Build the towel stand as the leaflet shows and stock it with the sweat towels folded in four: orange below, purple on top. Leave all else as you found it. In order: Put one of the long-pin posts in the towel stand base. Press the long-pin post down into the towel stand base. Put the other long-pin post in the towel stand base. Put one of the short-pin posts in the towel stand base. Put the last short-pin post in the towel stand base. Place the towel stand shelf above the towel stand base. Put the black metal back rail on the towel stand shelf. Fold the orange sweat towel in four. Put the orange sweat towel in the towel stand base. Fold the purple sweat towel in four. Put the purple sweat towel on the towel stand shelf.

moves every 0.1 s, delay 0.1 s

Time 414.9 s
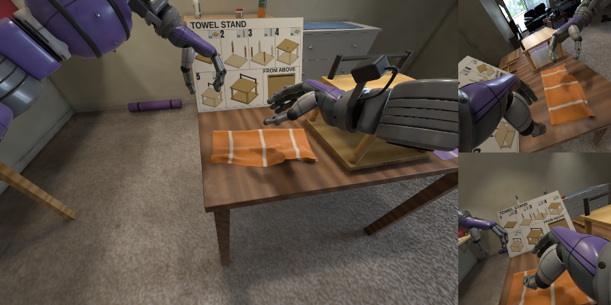C545 R521549332425559531531489595050t515515624i521579625m504579625r487580622e606515245 L482548360504599487403501475050t515486625i521421626m504421625r487420622e413523307 E518545

R502506517491512497500e484483517 L515505500499506499500
R502507515491512497500 L516505500499506498500
R502506513491512497500 L516505499500506498500
R502506511491512497500 L516505499500506499500
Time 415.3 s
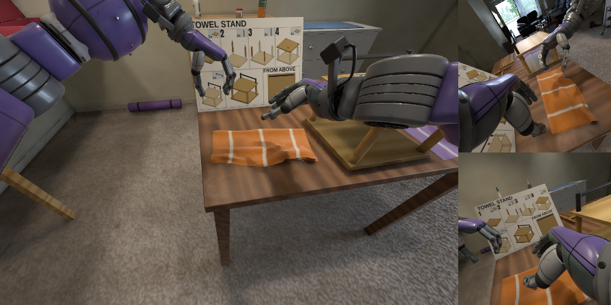C545 R522552339433566535546500589050t515515624i521579625m504579625r487580622e600509252 L488550360505599485401502484050t515486625i521421626m504421625r487420622e418524310 E518545

R501506509491512496500 L515506499499507499500
R500507508492511495500 L514507500499506498500e514500504
R500507507492512495500 L514507500499506498500
R500507506491512495500 L515506498500505499500
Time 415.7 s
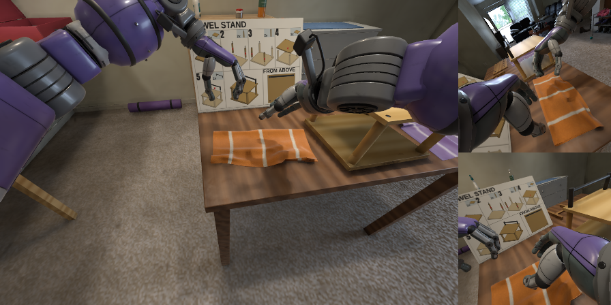C545 R523557344445575537563508577050t515515624i521579625m504579625r487580622e591505261 L495554360506598484400505495050t515486625i521421626m504421625r487420622e426526313 E518545

R501509503491512495500e483499514 L516509498500505500500
R500506502492511494500e484503514 L516506499500504500500
R499506499492511494500 L517507498500504500500
R499504498493511494500 L516506497501504500500
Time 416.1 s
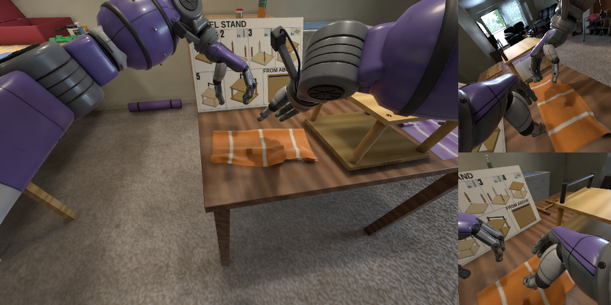C545 R524558344455582536574512566050t515515624i521579625m504579625r487580622e586503265 L501556359504598483400505500050t515486625i521421626m504421625r487420622e431527314 E518545

R499504496493511493500 L516508497500504500500
R499504495492512493500 L517508497500504500500e514499502
R499504494492512493500 L517508497500504500500
R499505493492511492500e479501512 L516507496500504500500
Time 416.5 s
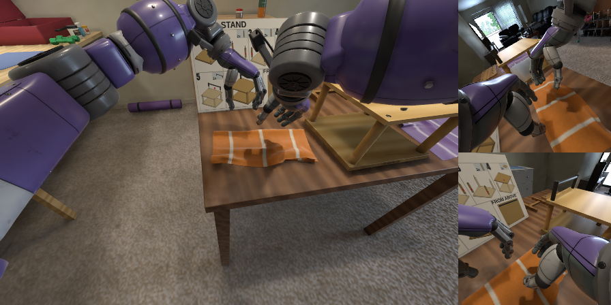C545 R524561342469589532585511551050t515515624i521579625m504579625r487580622e577501270 L508560357503598483400504506050t515486625i521421626m504421625r487420622e437528315 E518545

R498506492493510492500e481508513 L516508495500504500500
R497506491493510492500e480506512 L516508496500505500500
R496505488493511491500 L516509496500505500500
R496505487494510491500 L515509496500504500500
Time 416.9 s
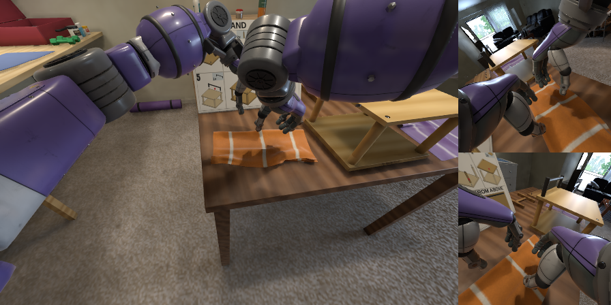C545 R524564339484595526593505536050t515515624i521579625m504579625r487580622e569503275 L515563356502598482401504513050t515486625i521421626m504421625r487420622e443529316 E518545

R495505487494509492500 L514507496500503500500
R496504489495507494500 L512505497500503500500
R497504491496505495500 L509504498
R497503494497504497500 L506503498501501500500
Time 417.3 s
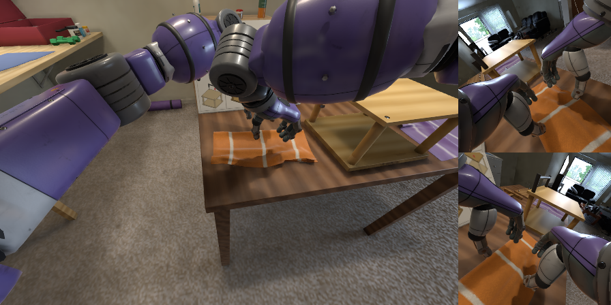C545 R522566333498598520597498524050t515515624i521579625m504579625r487580622e560503278 L521566354501598482402504518050t515486625i521421626m504421625r487420622e449530316 E518545

L503502499
R499500499
hold
hold
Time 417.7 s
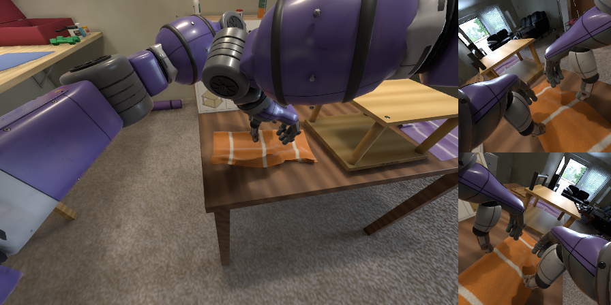C545 R522566332500598518598496521050t515515624i521579625m504579625r487580622e558504279 L522567354501599483402504519050t515486625i521421626m504421625r487420622e450531316 E518545

R500506500 L500506500
R500514500 L500514501
R501522500 L500522502
R501525500e498511504 L501526501
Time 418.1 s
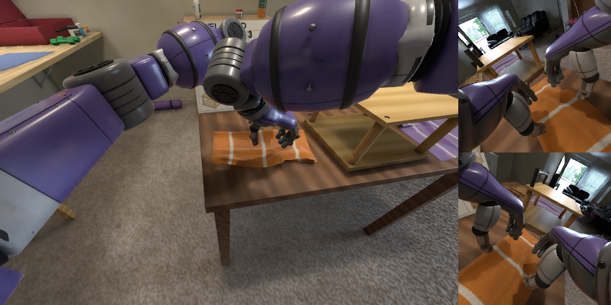C545 R522570332500598518598496521050t515515624i521579625m504579625r487580622e558505279 L522571354501599483402504519050t515486625i521421626m504421625r487420622e450532316 E518545

R501524499 L501524501
R500519500 L500519501
R500514500 L500513500
R500510500 L500509500
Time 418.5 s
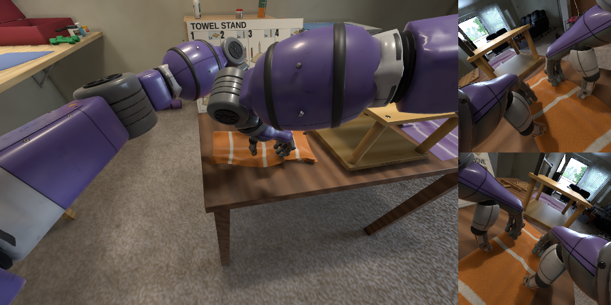C545 R522580332500598518598496522050t515515624i521579625m504579625r487580622e557510281 L522580354501599483402504519050t515486625i521421626m504421625r487420622e451538315 E518545

R500505500 L500505500
hold
L500500500
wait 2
R500502500 L500501500
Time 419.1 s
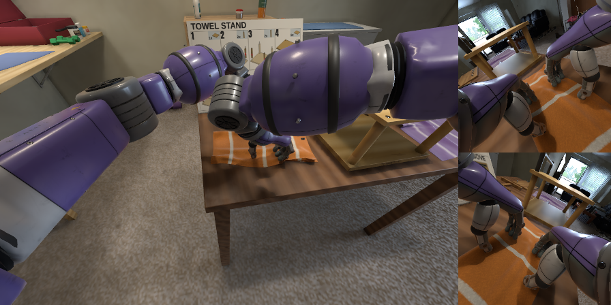C545 R522581332500598518598496521050t515515624i521579625m504579625r487580622e557511281 L522582354501599483402504519050t515486625i521421626m504421625r487420622e451538315 E518545

R500504500 L501503500
R500504500 L501505500
R500504500 L500504500
R501503500 L500503500
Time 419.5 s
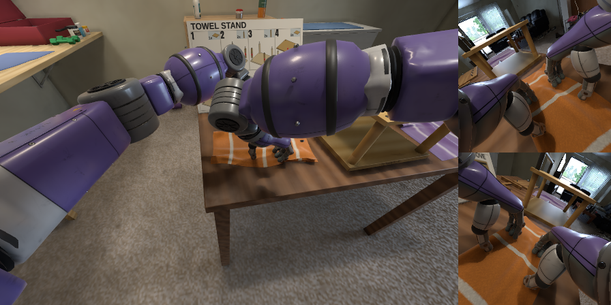C545 R522583332500598518598496521050t515515624i521579625m504579625r487580622e557512281 L522583354501599483402504519050t515486625i521421626m504421625r487420622e451539315 E518545

R501502500 L500503500
R501502500500500499500 L500503500
R500502500
Rt499500500
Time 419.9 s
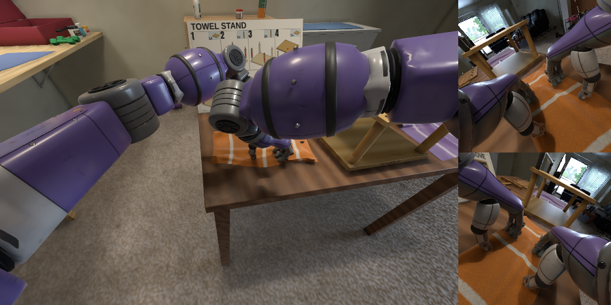C545 R522583332500598518598496521050t516514624i521579625m504579625r487580622e557512282 L522583355501599483402504519050t515486624i521421626m504421625r487420622e451539315 E518545

hold
Rt499503500i500497500m500498500r500497500 Lt500497500i500503500m500503500r500503500
Rt499505500i500495500m500495500r500495500 L500503500499500499500t500495500i500505500m500505500r500505500
Ri500495500r500495500 Li500505500m500505500r500505500
Rt500505500i500495500m500495500r500494500 Lt500495500i500506500m500505500r500506500
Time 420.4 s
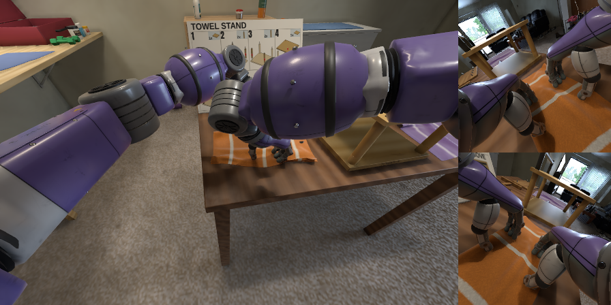C545 R522583332500598518598496521045t515516624i521576625m504576625r487576622e557512282 L522583355501598483402505518045t515484624i521424626m504424625r487424622e451539315 E518545

R501502500500500499500i500495500m500495500r500494500 L500504499t500495500i500506500m500505500r500506500
Rt500504500i500495500r500494500 L500504499500500499500i500506500m500505500r500506500
Rt499504500i500495500m500495500r500494500 Lt500495500i500506500m500505500r500506500
R500502501500500499500t499504500i500495500m500495500r500494500 L500504500499500499500t500495500i500506500m500505500r500506500
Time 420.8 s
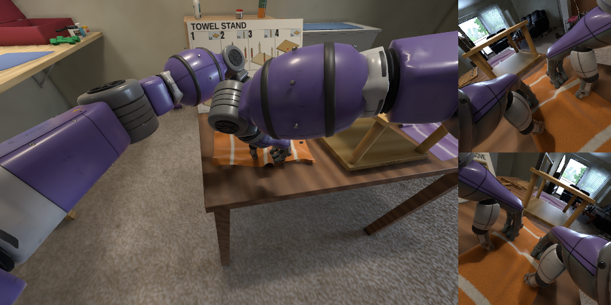C545 R522583332501598518598495521036t516519624i521570625m504571625r487569622e557512282 L522583355502599483402505518036t515482625i521432626m504430625r487431622e451539315 E518545

Rt499505500i500495500r500494500 L500504499t500494500i500506500m500505500r500506500
Rt500505500i500495500m500495500r500494500 L500504499t500494500i500506500m500505500r500506500
R501502500500501499500t500505500i500495500m500495500r500494500 L500504499500500499500t500494500i500506500m500505500r500506500
Rt500505500i500495500m500495500r500494500 L500504500t500493500i500506500m500505500r500506500
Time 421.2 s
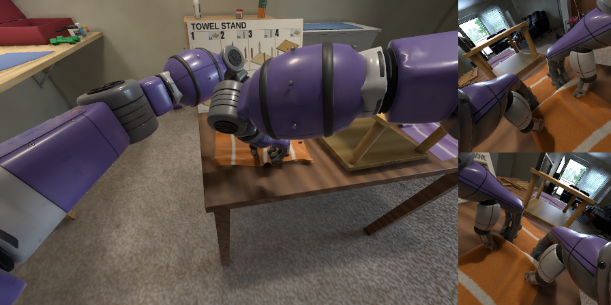C545 R522583332501598518598495521026t515524624i521563625m504565625r487562622e557512282 L522583354502598483402505518024t515477625i521439626m504436625r487438622e450540315 E518545

R500502501500500499500t500505500i500495500m500495500r500494500 L500504500499500499500t500493500i500506500m500505500r500506500
Rt499506500i500495500m500495500r500494499 L500504500499500499500t499493500i500507500m500505500r500506499
R501503501500500499500t500506500i500495500m500495500r500494499 Lt499493500i500507500m500505500r500506499
Rt500506500i500494500m500495500r500494500 L500504500500500499500t499493499i500507498m500505500r500506500
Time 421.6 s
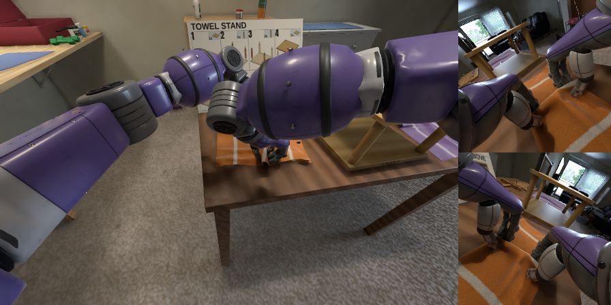C545 R522583332502598519598494521014t515529625i521557626m504559625r487554622e556512282 L522583354503598482402507518010t516470625i521446626m504443625r487446622e450540315 E518545

R500503500500500499500t500506500i500494500m500495500r500495500 Lt499493499i500506498m500505500r500505500
Rt499506500i500494499m500495500r500496500 Lt500493500m500505500r500504500
Rt499506499i500494498m500496500 L500504500499499499500t500498500m500505500
R501503500500501499500t499507499m500496500 Lt500498499m500506500
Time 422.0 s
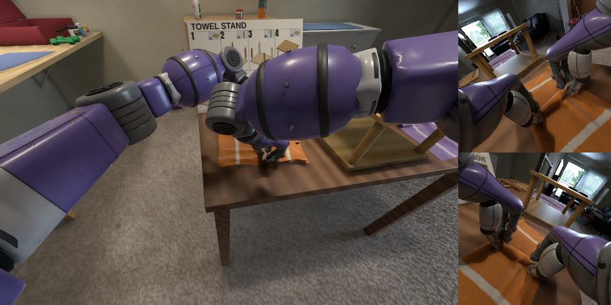C545 R522583332503598519597493521002t516535625i521551626m504553625r487548622e556512282 L522583354504598482402508518002t515467626i521452625m504448626r487452622e450540315 E518545

Rt499503499i500496499m500495500 Lt500491498i499503499m500502499
R500503500 Lt501486496i499505498m500502498
Rt500507498i499498499m500499499 L499505500t501483496i499507498
Rt501512497i499496498m500499499 L499504500500500499500
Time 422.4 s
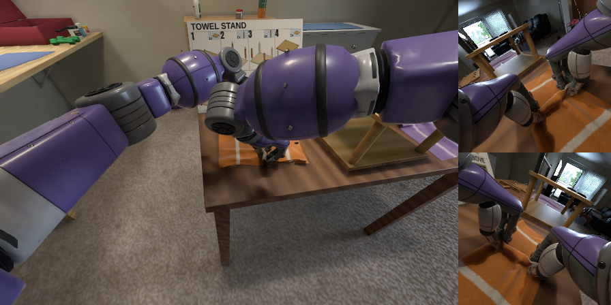C545 R522583332504598519598492520001t515534625i522550626m504550626r487547622e555512282 L522583354505598482402508518000t515466625i521451625m504450625r487453622e449540315 E518545

Rt501515496i499494498m500498499 L500504500
Rm500497499e499505501
R500503500 Lt501485495
Rt501514496
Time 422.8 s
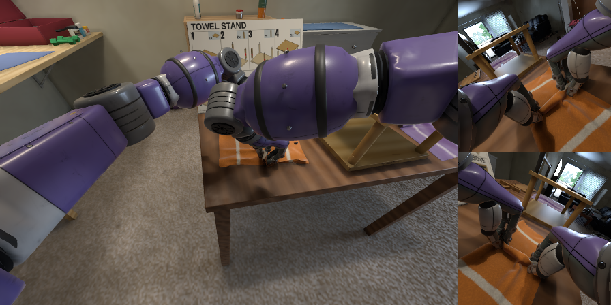C545 R522583332504598519598492520000t515536625i521551626m504551625r487547622e555513282 L522583354506598482402509518000t515465626i521451625m504450626r487453622e449541315 E518545

R500502500t501516495i499492497m500496498 L500504500t501483494i499509496m500504498
R500499500t502523492i499488495m500494497 L500500500t502477491i498513494m500505497
R500494499t502524491i499487495 L500495501t502475491m501506497e501493501
R500489499500500499500 L500489501e500490501
R500485499t502524491i497486494m501493497 L500485500500500500500i501513495e500491501
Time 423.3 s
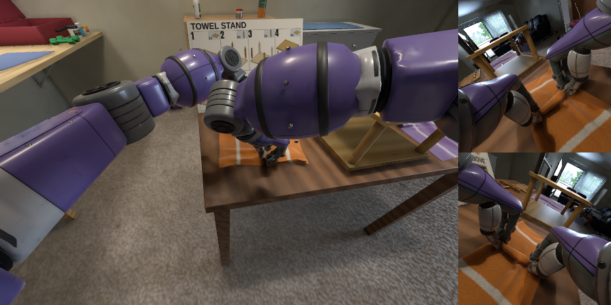C545 R522581332504598519598492520000t516537625i524550626m503551625r487547622e555511282 L522581354506598482402509518000t513466625i518452625m504450625r487453622e449539315 E518545

R500485500 L500485500e500493501
R500484500m501493497 L500484501m500505497
R501484500 L500484501
R501484500 L499483500
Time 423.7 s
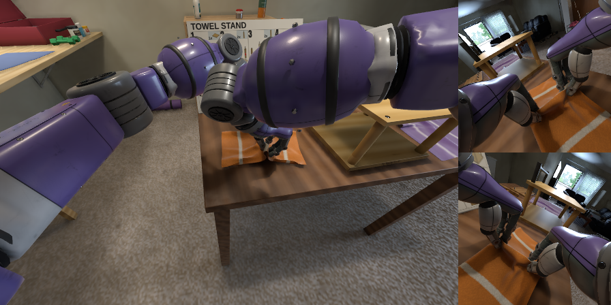C545 R522574332505598519597491520000t517538625i525550626m504550626r487547622e556509281 L522575354506598482402509518000t513465625i517451625m504450625r487453622e448536315 E518545

R500485500 L500484500
R500485500m501493496 L500484500
R500485500 L501485500
R500484500 L501485500
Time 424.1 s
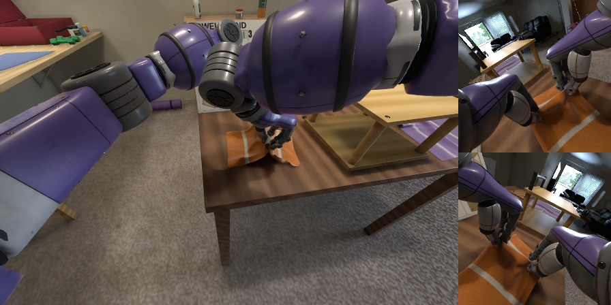C545 R522568332505598519598491520000t517538625i525550626m504550625r487547622e556505280 L522568354506598482402509518000t513465625i517451625m504450625r487453622e449533316 E518545

R500484500 L501486500
R500485500m501493497 L500484500
R500485500 L500484500
R500485501 L500485500
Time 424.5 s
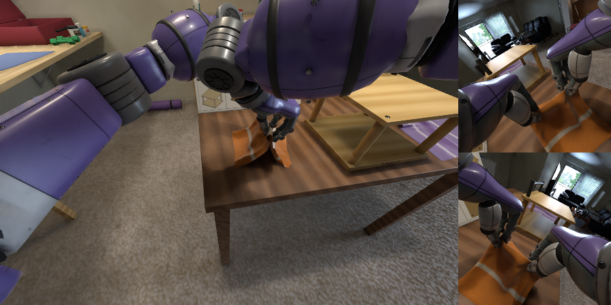C545 R522561332505598519598491520000t517538625i525550626m504550626r487547622e557502278 L522561354506598482402509518000t513465625i517451625m504450625r487453622e450529316 E518545

R500487500 L500488500
R500489500 L500489500
R500492500 L500492499
R500495500 L500495499
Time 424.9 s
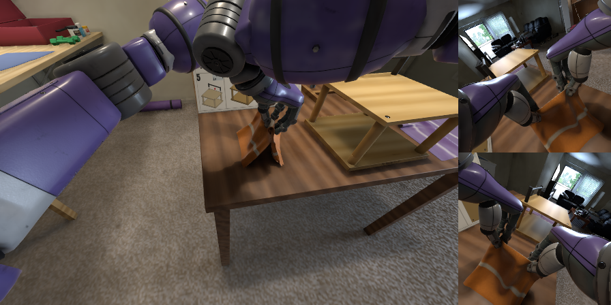C545 R522556332505598519597491520000t517538625i525550626m504550626r487547622e557500278 L522556354506598482402509518000t513465625i517451625m504450625r487453622e450527316 E518545

R500497500 L500498500
hold
hold
hold
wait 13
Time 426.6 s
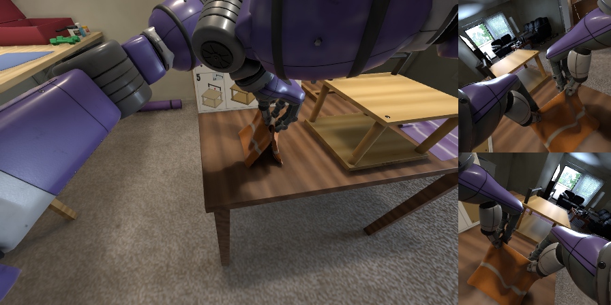C545 R522555332505598519597491520000t517538625i525550626m504550626r487547622e557499277 L522556354506598482402509518000t513465625i517451625m504450625r487453622e451527316 E518545

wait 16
R502494499500499500500 L501493500500499500500
R504487499500498500500 L502485499500498499500
R506481498500497499500e506487492 L502480498500497499500e496488500
R506479497500495499500e507485491 L502480498500496499500
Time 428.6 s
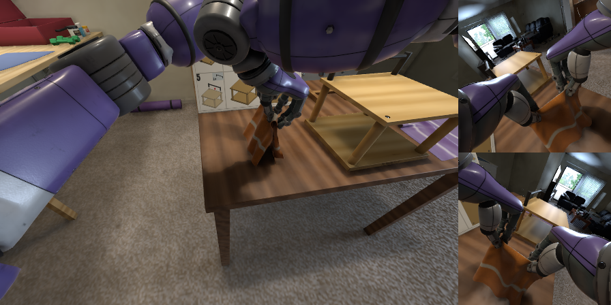C545 R524550332505598519597491523000t517538625i525550626m504550626r487547622e558496276 L523550353507598482402510515000t513465625i517451625m504450625r487453622e450524316 E518545

R506483497500494499500 L501484498500494499500
R506490497500493499500 L501490497500493499500
R506495498500493499500 L500495498500492499500
R506495498500492499500 L500495497501492499500
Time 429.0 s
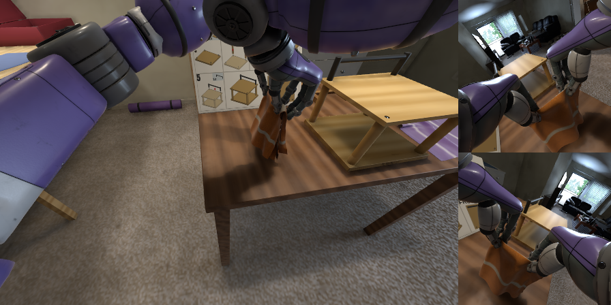C545 R526546331504598520594489531000t517538625i525550626m504550626r487547622e562493273 L524546353509598482401511507000t513465625i517451625m504450625r487453622e447522316 E518545

R507495497500491499500 L499496496501491499500
R507496497500489499500 L498497496500490499500
R507497498500489499500 L498498496500489498500
R507498498500489499500 L498498496500488498500
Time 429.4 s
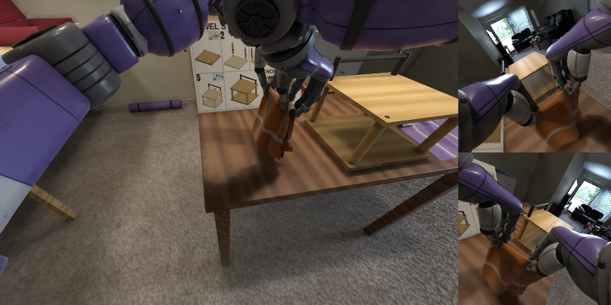C545 R529544330503598521588488546000t517538625i525550626m504550626r487547622e569492269 L523544351514598485401513491000t513465625i517451625m504450625r487453622e437522315 E518545

R507498498500489499500 L498497495500488499500
R507498498500488499500 L498497495500488499500
R507498499501487499500 L498498495500488499500
R507499499501487499500e521510493 L497499494500488499500
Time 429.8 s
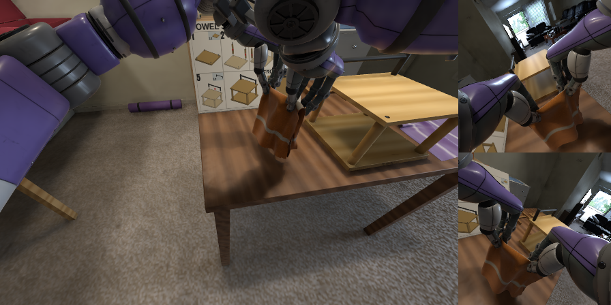C545 R532543329501598521580487559000t517538625i525550626m504550626r487547622e575492266 L523543349517598488404514476000t513465625i517451625m504450625r487453622e432522314 E518545

R507499499500488499500e520512493 L498499494501488499500
R507500500500489500500t501524490m500492496 L498499495501489499500e487494496
R506500500501489500500e517510492 L498500496500489499500
R505499499501489499500e517514494 L499498495501489499500
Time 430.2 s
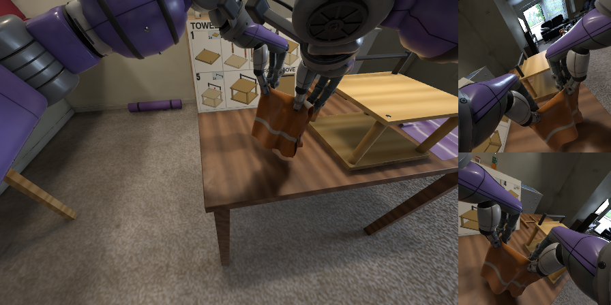C545 R534542329498598522568485572000t516538625i525550626m503550626r487547622e582495263 L522542347520598492410516460000t513465625i517451625m504450625r487453622e426520312 E518545

R505500499501489499500e516513494 L499500494501489499500
R505500500501489499500t501524490 L499500494501489499500
R505499500501490499500 L498500494501490499500
R505501500500490499500 L498501493500490500500
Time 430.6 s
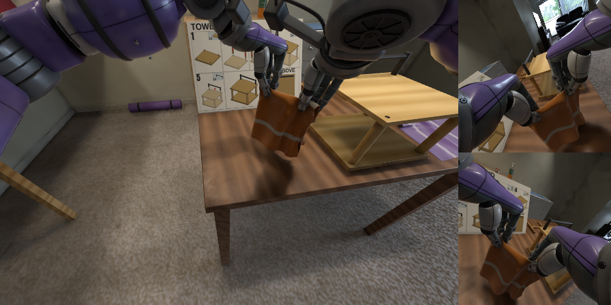C545 R536542329496597523556483581000t516538625i525550626m503549626r487547622e589500260 L521543345523597497418518446000t513465625i517451625m504450625r487453622e421517310 E518545

R505500500501489500500 L499500494501489500500
R506500500501489500500 L499500494501489499500
R506500501501489500500 L499500494501490499500
R504500501501489499500 L498500494501490500500
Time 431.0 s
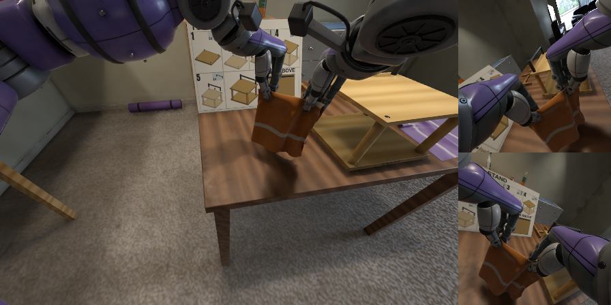C545 R539542329494597523542482589000t516539625i525550626m503549626r487547622e595503256 L521543342524597502427519434000t513465625i517451625m504450625r487453622e419516309 E518545

R504500501501490499500 L499500494501489500500
R504499501501490500500 L500500494501489499500
R504499501501489500500 L500500494501490500500
R504500501501489500500e509503489 L500500494501490500500
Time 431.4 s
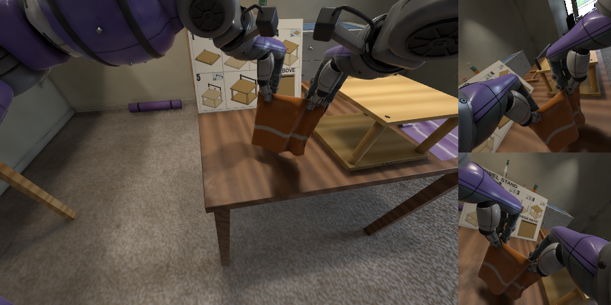C545 R540542330491597523525480595000t516539625i525550626m503549626r487547622e600506251 L521543339524597507440521423000t512465625i517451625m504450625r487453622e420514309 E518545

R504500501501491500500 L500500495501491500500
R503500501501493500500 L500500496501492500500
R502501501501495500500 L500500497501494500500
R502500501501496500500 L500501497500497500500
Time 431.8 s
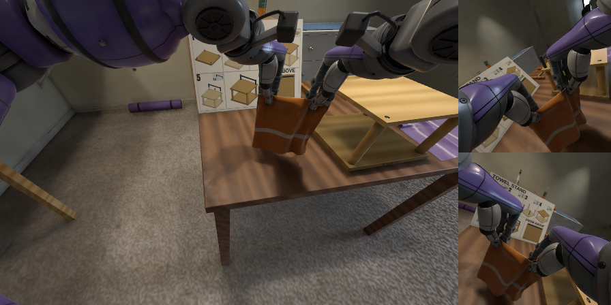C545 R541543330488596524515478596000t516539625i525550626m503549626r487547622e603508248 L521543338524596512450522417000t512465625i517451625m504450625r487453622e422513309 E518545

hold
R501500500
hold
hold
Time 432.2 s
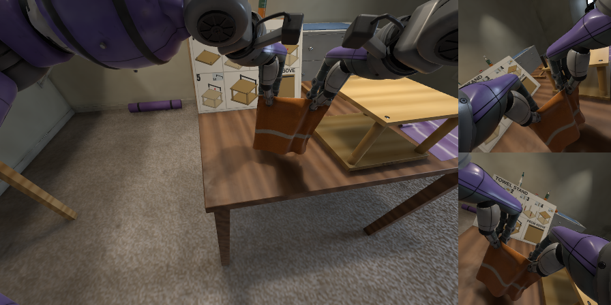C545 R542543330488596524513478597000t516539625i525550626m503549626r487547622e603508247 L521543337523597512450522416000t512465625i517451625m504450625r487453622e422513310 E518545

hold
hold
hold
hold
